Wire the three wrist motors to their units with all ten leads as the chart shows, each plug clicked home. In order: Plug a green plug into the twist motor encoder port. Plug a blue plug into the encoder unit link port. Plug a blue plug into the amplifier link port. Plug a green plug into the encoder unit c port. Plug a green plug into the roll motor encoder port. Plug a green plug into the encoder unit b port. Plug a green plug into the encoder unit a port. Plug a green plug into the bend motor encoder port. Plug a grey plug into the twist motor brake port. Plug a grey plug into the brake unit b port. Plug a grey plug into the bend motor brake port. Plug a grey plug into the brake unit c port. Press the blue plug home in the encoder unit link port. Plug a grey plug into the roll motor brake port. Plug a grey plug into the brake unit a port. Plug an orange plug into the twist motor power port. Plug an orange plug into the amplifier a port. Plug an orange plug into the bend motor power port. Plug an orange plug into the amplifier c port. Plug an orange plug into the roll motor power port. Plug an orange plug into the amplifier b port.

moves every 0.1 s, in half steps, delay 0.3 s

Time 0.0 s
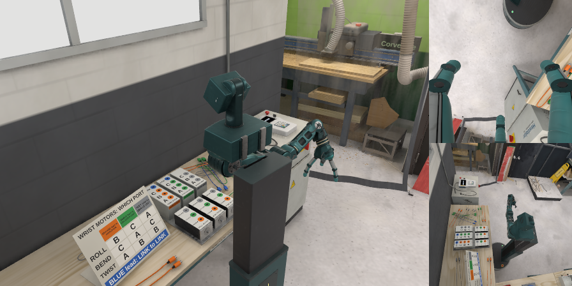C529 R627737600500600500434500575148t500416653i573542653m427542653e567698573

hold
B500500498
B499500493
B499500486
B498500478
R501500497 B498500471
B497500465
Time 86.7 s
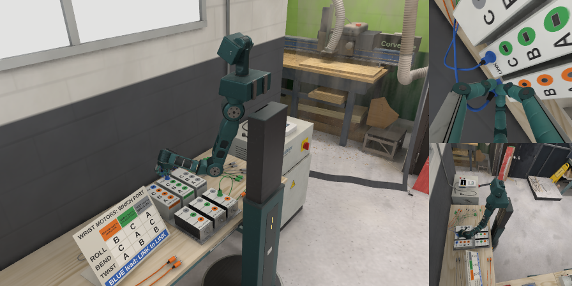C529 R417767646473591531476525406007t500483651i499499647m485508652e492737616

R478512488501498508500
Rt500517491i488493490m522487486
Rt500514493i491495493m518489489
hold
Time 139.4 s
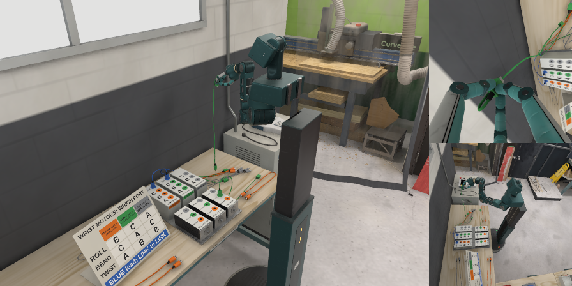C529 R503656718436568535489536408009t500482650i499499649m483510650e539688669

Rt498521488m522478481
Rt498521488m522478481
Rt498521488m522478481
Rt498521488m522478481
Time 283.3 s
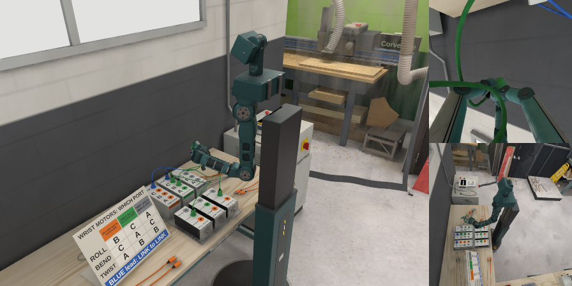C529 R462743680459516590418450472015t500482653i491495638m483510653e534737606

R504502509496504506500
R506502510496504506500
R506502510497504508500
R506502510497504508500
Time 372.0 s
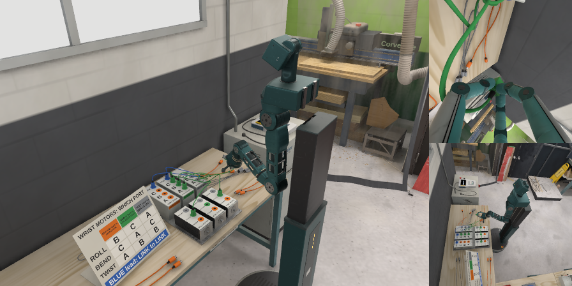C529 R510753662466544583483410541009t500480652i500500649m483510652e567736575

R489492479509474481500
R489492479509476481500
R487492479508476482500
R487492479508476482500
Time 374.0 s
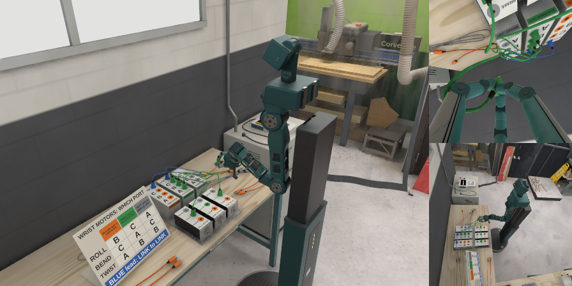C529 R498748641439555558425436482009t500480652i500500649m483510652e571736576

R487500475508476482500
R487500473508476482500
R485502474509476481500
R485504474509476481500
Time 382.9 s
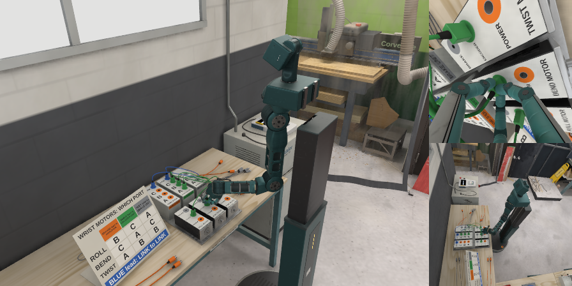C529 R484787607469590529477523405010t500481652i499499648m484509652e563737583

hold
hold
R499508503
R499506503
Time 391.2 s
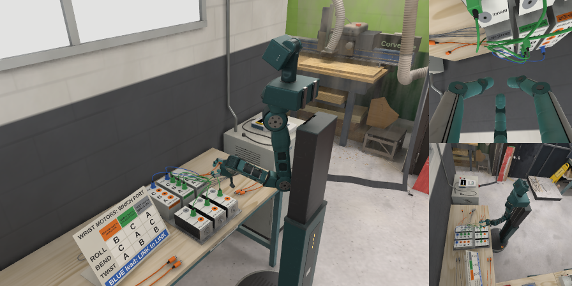C529 R494750631440545566425440473029t500477652i520511652m481511652e577735581

R506500526495524519500
R507500527495526519500
R507500527493526520500
R508500529493526520500
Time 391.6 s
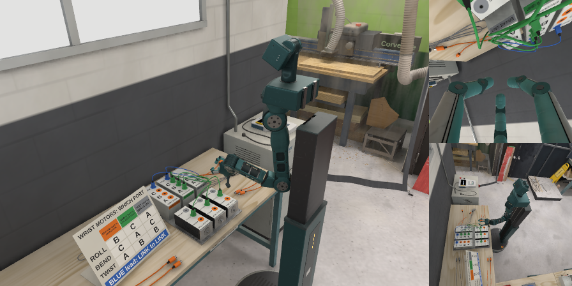C529 R495750637447539575431428489029t500477652i520511652m481511652e575735580

R510502528495524519500
R510502528495524519500
R508502529495526519500
R508502529495526519500
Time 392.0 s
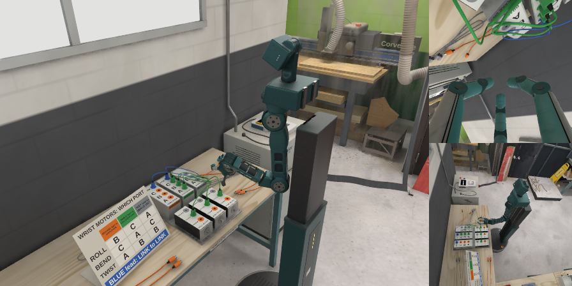C529 R497750643457536583442419505029t500477652i520511652m481511652e572736579

R508504529497526519500
R508504529498526520500
R510506530496526521500
R513506531495526519500
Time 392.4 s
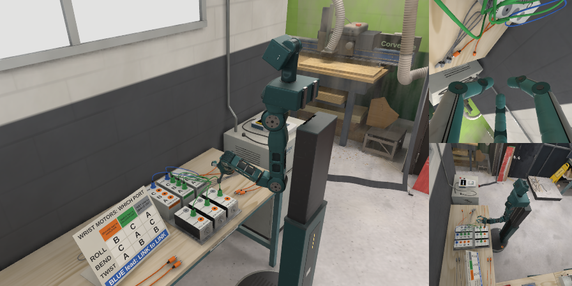C529 R499750649468533589456412517029t500477652i520511652m481511652e569736579

R513506531497524519500
R513508531497526519500
R515508531497526519500
R513510531497526519500
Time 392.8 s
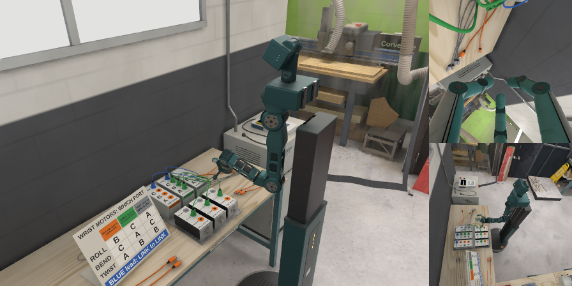C529 R502751656481532593474407527029t500477652i520511652m481511652e565737580

R514510533498526520500
R513510531499524518500
R508506520498516512500
hold
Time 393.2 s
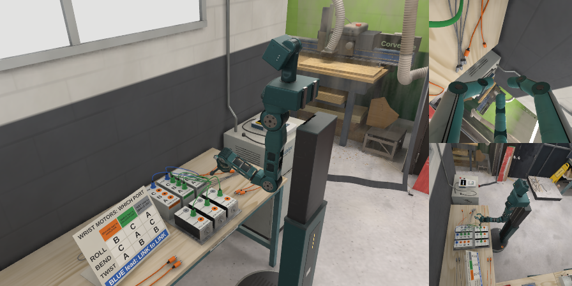C529 R505753663494532595493405532029t500477652i520511652m481511652e562737582

hold
hold
hold
R506504515500510506500
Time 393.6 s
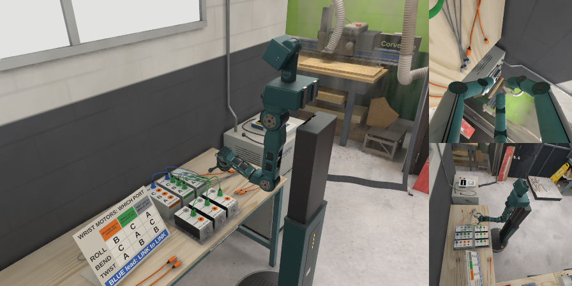C529 R506754666501533594503406533029t500477652i520511652m481511652e559737583

R512510530500522515500
R515512537500526520500
R517514536499526518500
R519514535499526518500
R519514535500528520500
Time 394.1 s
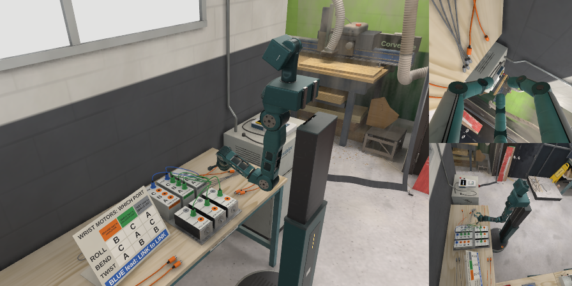C529 R508756670508533594513406532029t500477652i520511652m481511652e558737584

R519516535500528520500
R519516535500526520500
R519516535500526520500
R518514534500526520500
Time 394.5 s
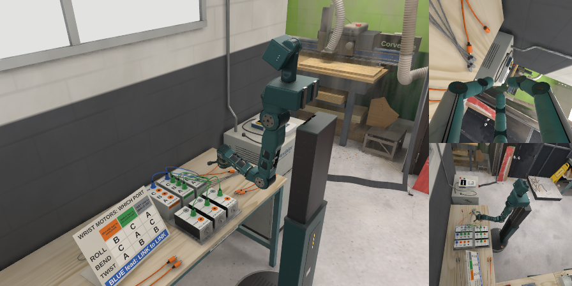C529 R513759678522536591532409528029t500477652i520511652m481511652e554736588

R521516535500526520500
R522518536500526520500
R521518535500524520500
R521516535500524520500
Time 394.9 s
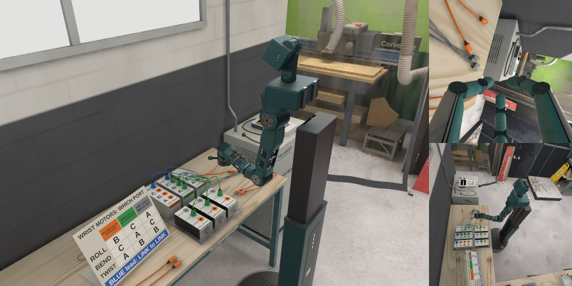C529 R517762685534540585549415521029t500477652i520511652m481511652e551736592

R523514534500526520500
R523514534500526520500
R523516534500526520500
R522516532500526520500
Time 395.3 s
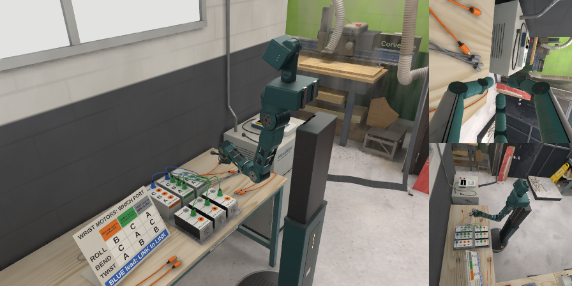C529 R522766693543546578564424510029t500477652i520511652m481511652e549735597

R523516534501526519500
R523516534501524519500
R523516534500524522500
R523514534500526522500
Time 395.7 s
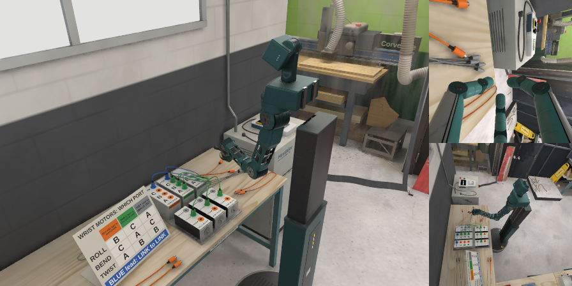C529 R527770700550553568575434497029t500477652i520511652m481511652e547733604

R523514536500526520500
R523516536501524519500
R523516534502524521500
R522514532500524522500
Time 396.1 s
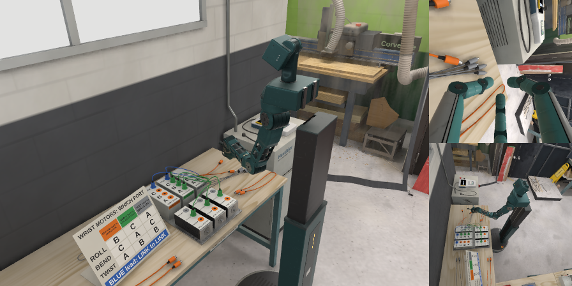C529 R532773707554561558582445481029t500477652i520511652m481511652e546731610

R522512532500524522500
R520514528501524519500
R516510522502518514500
R512504514500512511500
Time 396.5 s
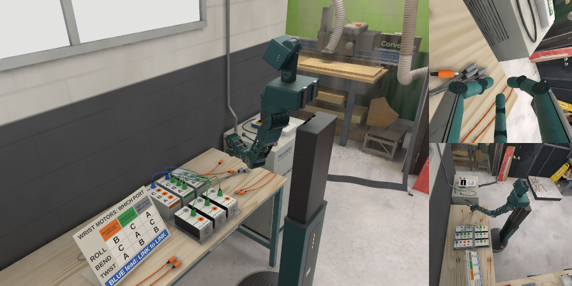C529 R537777714554569548584458466029t500477652i520511652m481511652e546728618

hold
R501500502
hold
hold
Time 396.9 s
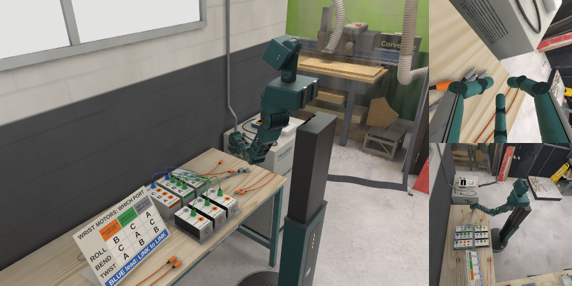C529 R540779718552574542583466456029t500477652i520511652m481511652e546725623

hold
R500508500e501510497
R500524500e501526497
R502540499e501540497
R500552500e500544500
R500556500e500544500
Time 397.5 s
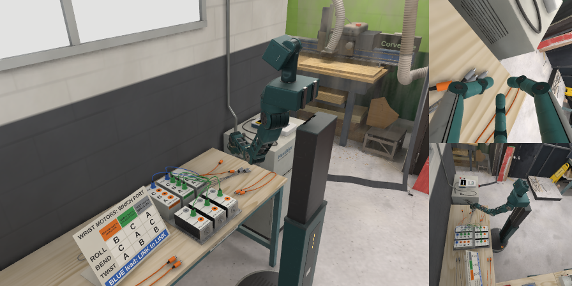C529 R540779718552574542583466456029t500477652i520511652m481511652e546725624

R498548501e500544500
R500544500e500544500
R500542500e499544498
R500538500e501544497
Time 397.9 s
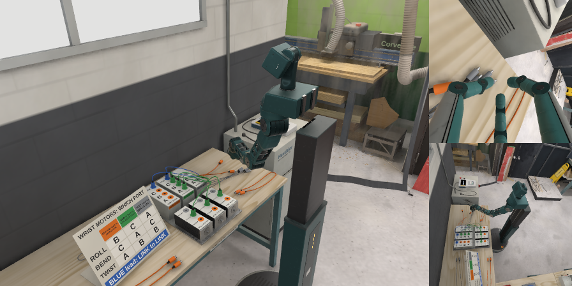C529 R540790718552574542583466456029t500477652i520511652m481511652e546734624

R500530500e501544497
hold
hold
hold
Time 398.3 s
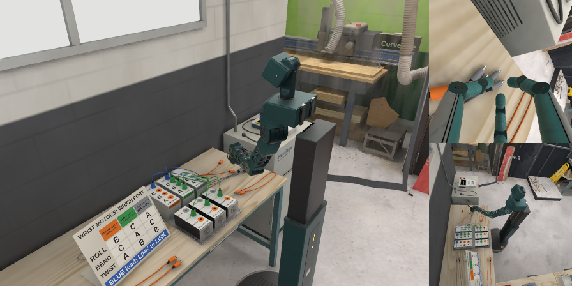C529 R540799718552574542583466456029t500477652i520511652m481511652e546743624

hold
hold
R505506507t500502500i498499500m501499500
R509508511t500505500i496498500m504498500
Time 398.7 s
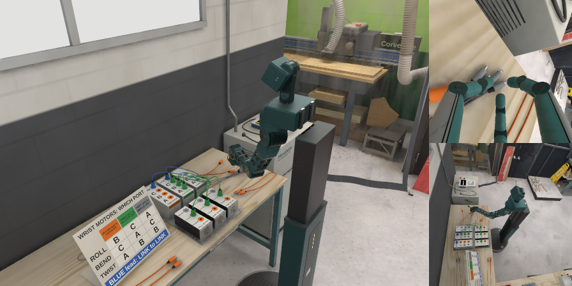C529 R540801718552574542583466456029t500477652i520511652m481511652e546747624

R512510514501498502500
R513510516t500505500i496498500m504498500
R513510516500498500500t500504500i496498500m504498500
R512510514500498500500t500505498i494497497m506497497
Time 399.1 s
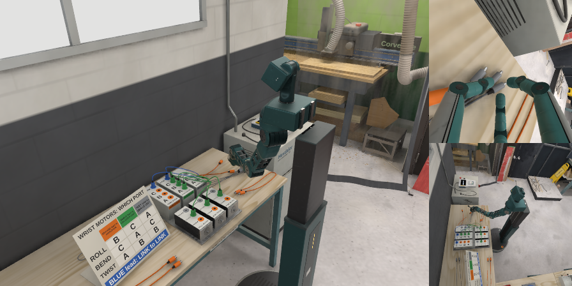C529 R541801719552574542583466456025t500479652i518511652m482511652e546746625

R510510509t500502500i499499500m501499500
R506506504t500503499i496498498m504498498
R503504503t500507497i491495496m508495496
R503504503t500499500i500500501m499500500
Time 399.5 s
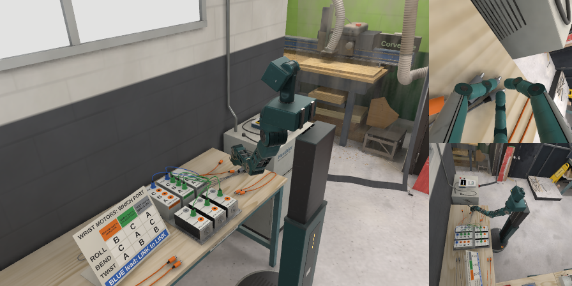C529 R543804723551574543584467457014t500485652i513508652m487508652e547744628

R503506503t500497502m497502503
R503506501i505503503
R501504502t500498501m498501502
hold
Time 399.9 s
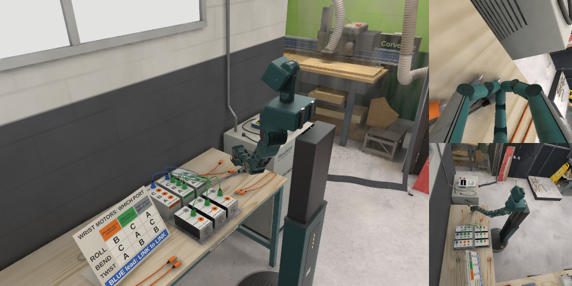C529 R544805723551574543584467457002t500490650i508504649m492505649e548744628

R500500500
hold
hold
hold
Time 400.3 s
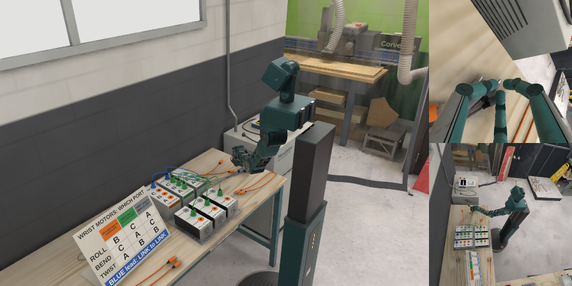C529 R545806724551574543584467457013t500485652i512507652m487507653e548744629

R499502498
hold
R500504500
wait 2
R500502500
hold
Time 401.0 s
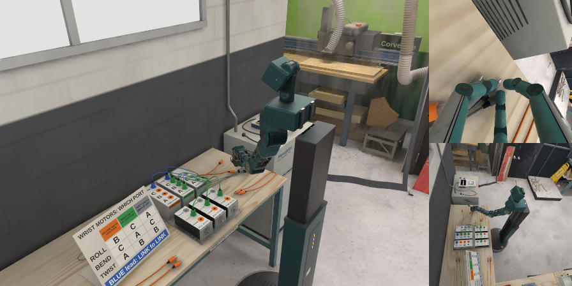C529 R545806724551574543584467457013t500485652i512507652m487507653e548744629

R500502500500498500500
R500502500
R499504498
hold
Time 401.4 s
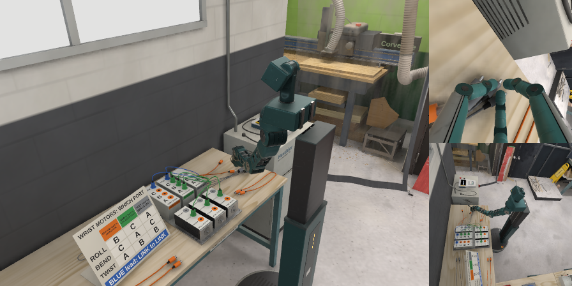C529 R545807724551574543584467457013t500485652i512507652m487507653e548744629

R499504498
hold
R500500500
Rm498501500
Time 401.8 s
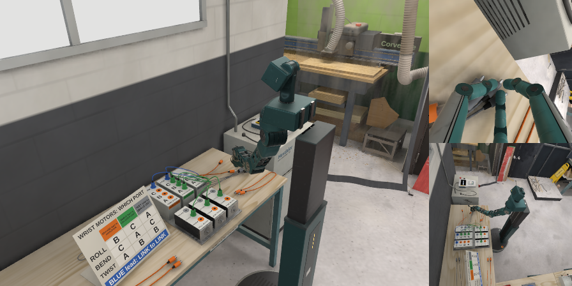C529 R545807724551574544585467458012t500485652i512507652m488507652e548744629

hold
Rm498501501
Rm498501501
Rm498501501
Rm498501501
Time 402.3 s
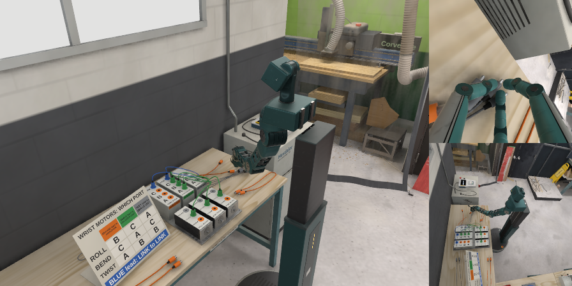C529 R545807724551574544585467458012t500485652i512507652m488507652e548744629

hold
Rm498501501
R503500501
Rm498501501
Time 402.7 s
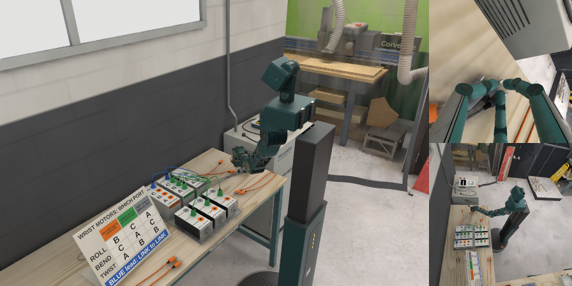C529 R545807724551574544585467458012t500485652i512507652m488507652e548744629

R505502502
R506502504m498501501
R509502505
R509502507
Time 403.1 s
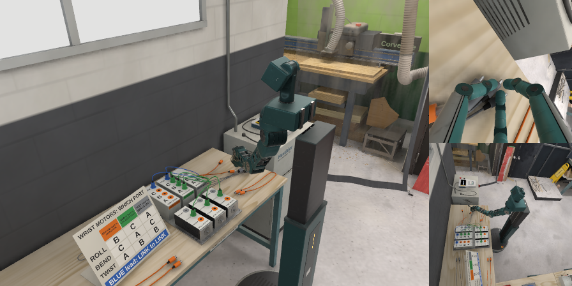C529 R545807724551574544585467458013t500485652i512507652m487507652e548744629

R508502508
R508502508
R509502507
R509502507
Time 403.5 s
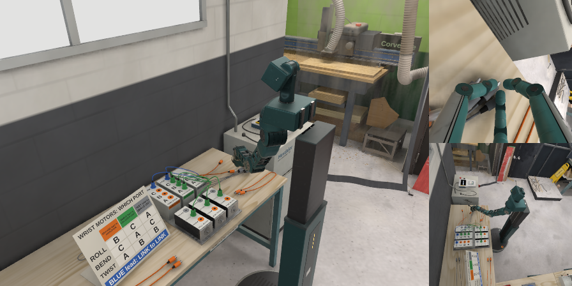C529 R547807725551574544584467458013t500485652i512507652m487507652e548743630

R509500507m497501501
R509500507
R509500507
R509500507
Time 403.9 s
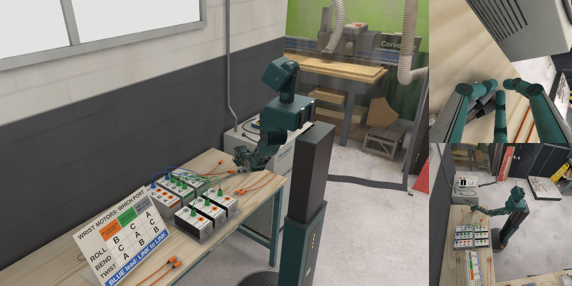C529 R548807726551574543584467458013t500485652i512507652m487507653e549742632

R510500509
R510500509m501500500
R510500509m502499499
R509500507
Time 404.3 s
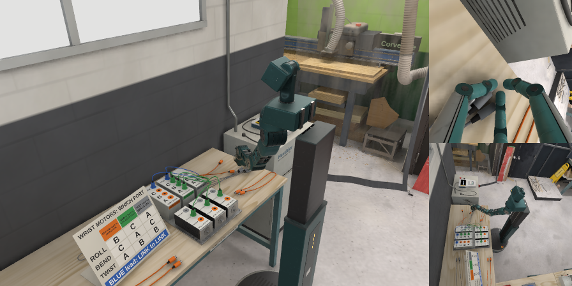C529 R550808728551574543584467458014t500485652i512507652m485509653e550741633

R507498506
hold
R501500502
hold
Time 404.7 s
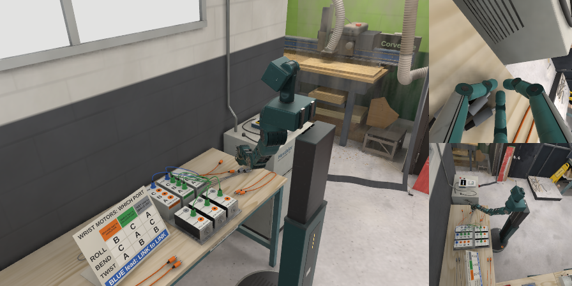C529 R552807730551574544584467458013t500485652i512507652m487508653e550740635

hold
R500494500t500497500i503502500m498501500
R500490500t500492500i507504500m494504500
R500488500
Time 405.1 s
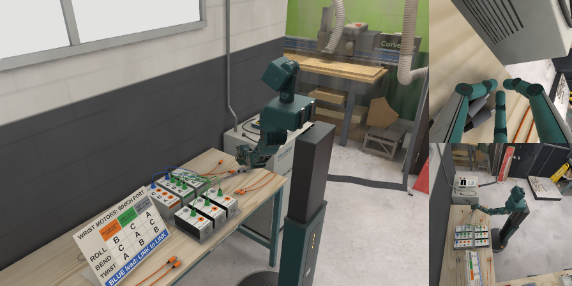C529 R553807730551574544585467458013t500485652i512507652m487508652e550740635

R499488498500502500500
R498492490499508498500
R492496482499514498500
R490498476500518500500
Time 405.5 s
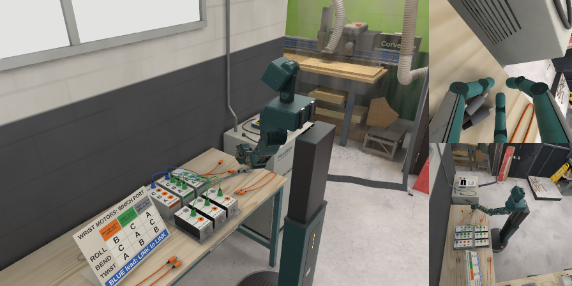C529 R553805730551574544585467458026t500478652i518511652m482511652e551740635

R490496476500518500500
R492496475500518500500
R492496475500518500500
R492498475499518498500
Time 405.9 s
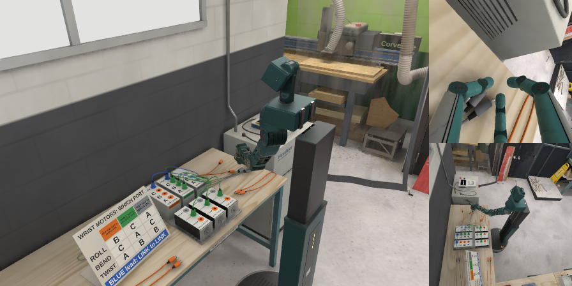C529 R552805726555574538580467449028t500477652i519511652m481511652e549741633

R491498478499518498500
R490498476500518500500
R491498478500518500500
R494500485
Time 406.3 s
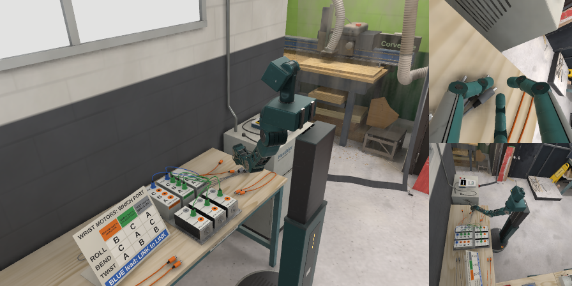C529 R550804721560574530572466440028t500477652i519511652m481511652e547743630

R495502493
R494504496
R494504496
R496504495
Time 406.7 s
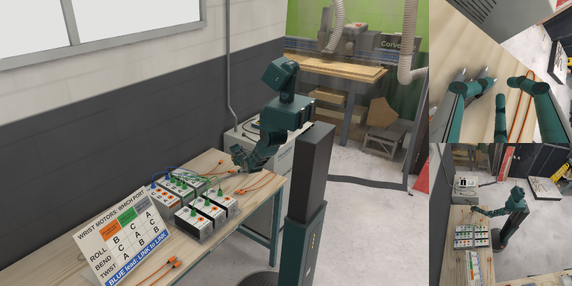C529 R548804717563574524566466433028t500477652i519511652m481511652e545743629

R497506497
hold
hold
hold
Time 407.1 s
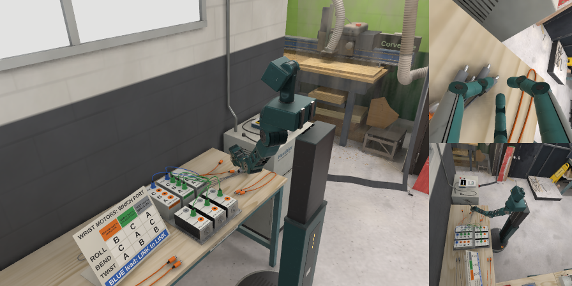C529 R547805716563574524566466433028t500477652i519511652m481511652e544743629

hold
R499500498
R499502498
hold
R500504500
hold
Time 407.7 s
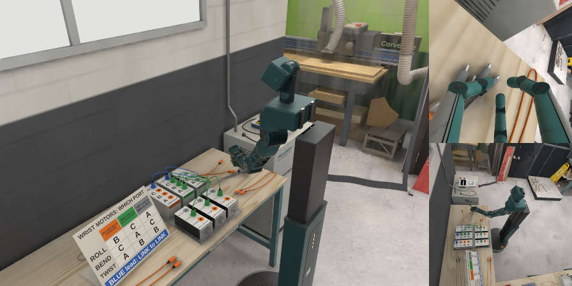C529 R547805716563574524566466433028t500477652i519511652m481511652e544743629

R500502500
R498502501
R499502498
R499502498503500501500
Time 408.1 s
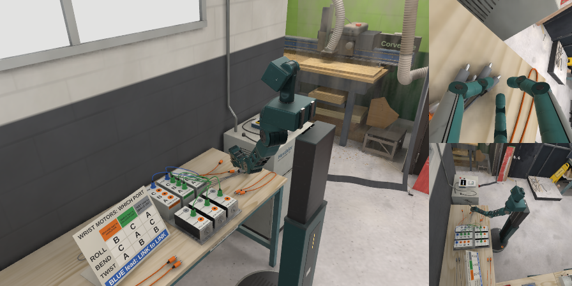C529 R547806716563574524566466433028t500477652i519511652m481511652e544743629

hold
hold
hold
R501502497
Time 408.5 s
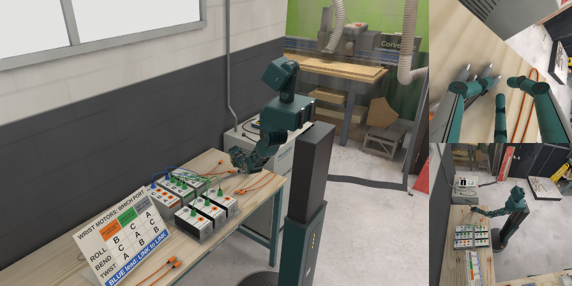C529 R547806716562574525566467433028t500477652i519511652m481511652e544743629

R502502495
R503500492
R502498490
R502500490
R502500490
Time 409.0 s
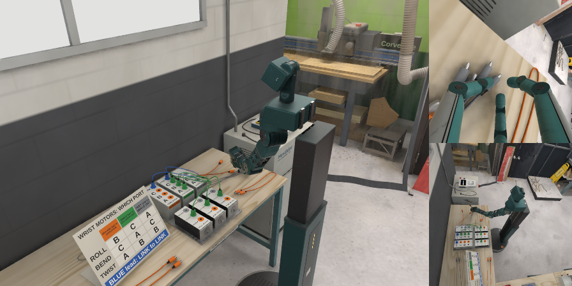C529 R547807715562574525566467433028t500477652i519511652m481511652e545744628

R502500490
R502502490
R503500492
R503500492
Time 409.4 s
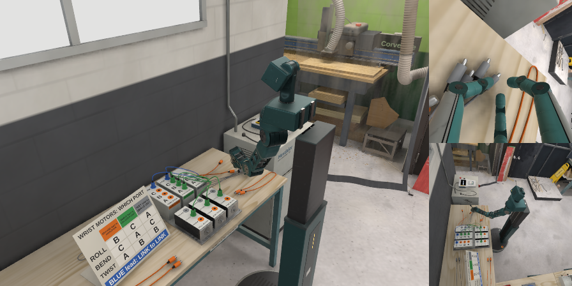C529 R548806713562574525566467433028t500477652i519511652m481511652e545745626

R503500492
R503500492
R503500492
R503502492
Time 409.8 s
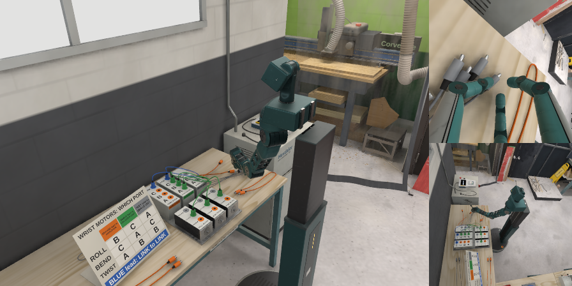C529 R548806711562574525566467433028t500477652i519511652m481511652e546747624

R503502492
R503502492
R503502492
R502502490t500500501
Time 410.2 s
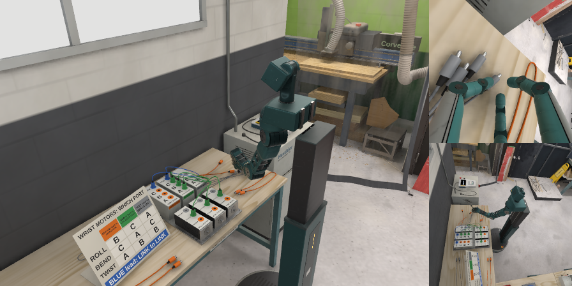C529 R549806710562574525566467433028t500477652i519511652m481511652e547748622

R502504490
R502504490
R503502492
R505502491t500499500
